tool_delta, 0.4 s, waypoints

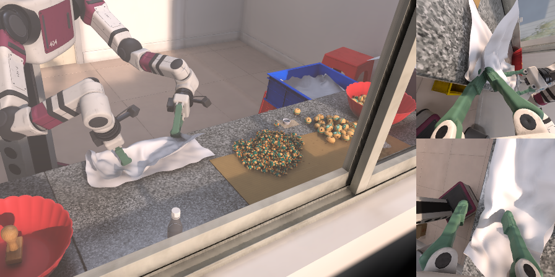R -199 649 887, 12 85 51, 49 39 -78, 69. L -50 658 999, -11 41 -90, -6 -91 -41, 0. Camera 1433, 4 56 83, 100 -8 0

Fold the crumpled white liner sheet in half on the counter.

R500502502500500501501 L501493501501500499501
